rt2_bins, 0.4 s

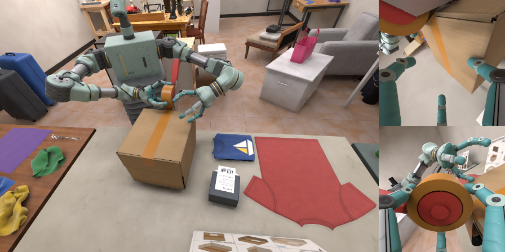R 416 134 1082, 50 87 0, 45 -26 -86, 100, tips 0 -60 146, 50 25 146, -50 27 146. L 569 170 1100, 3 -89 -45, -1 45 -89, 110, tips 0 63 146, 55 -32 146, -54 -31 147. Base. Camera 1108 90 1561, -69 13 -71, 25 96 -7

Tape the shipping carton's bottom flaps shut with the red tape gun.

0 132 126 129 134 139 127 103 128 128 128 128 129 128 128 127 128 128 128 128 128 128 128 37 128 128 128 128 128 128 128 128 128 128 128 128
